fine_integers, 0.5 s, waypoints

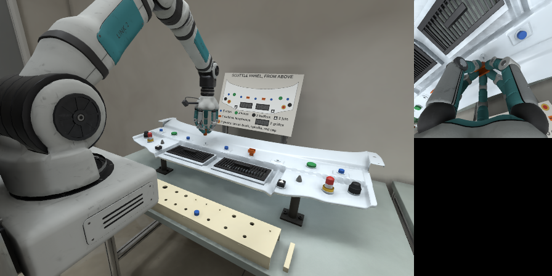R 658 99 229, -7 0 -100, 100 -1 -7, 14, tips 0 -18 147, 17 -5 145, 8 11 146, -8 11 145, -16 -5 146. Base. Camera -66 -357 485, 80 50 -33, 53 -85 1
65822,9942,22924,-22056,-21730,749,1441,0,-1766,14695,1709,-465,14542,847,1125,14570,-803,1132,14547,-1597,-478,14637,0,0,0

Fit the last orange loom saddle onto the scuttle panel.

65839,9881,21964,-22056,-21913,695,41,0,-249,13895,211,-736,13838,716,341,14169,-801,530,14345,-4,-758,13839,2,-2,0
